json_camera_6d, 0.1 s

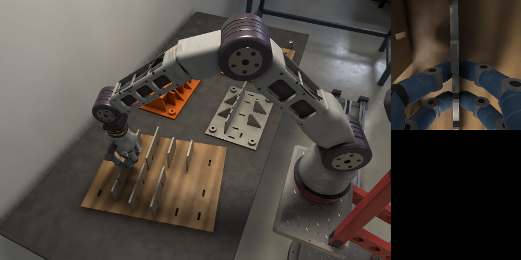R -224 100 940, 0 66 75, -98 -14 13, 1, tips 18 -8 146, 18 9 147, -18 9 147, -18 -8 147. Base. Camera 840, 0 -66 -75
{"arm": {"position": [-0.224, 0.100, 0.940], "rotation": [-0.188, 0.739, -0.647, -0.982, -0.140, 0.126], "gripper": 0.001, "thumb": [0.018, -0.008, 0.146], "index": [0.018, 0.009, 0.147], "middle": [-0.018, 0.009, 0.147], "ring": [-0.018, -0.008, 0.147]}, "base": [0.000, 0.000, 0.000]}

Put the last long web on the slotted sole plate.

{"arm": {"position": [-0.224, 0.099, 0.938], "rotation": [-0.188, 0.739, -0.647, -0.982, -0.140, 0.126], "gripper": 0.000, "thumb": [0.018, 0.015, 0.133], "index": [0.018, -0.024, 0.126], "middle": [-0.018, -0.025, 0.126], "ring": [-0.018, 0.024, 0.126]}, "base": [0.000, 0.000, 0.000]}
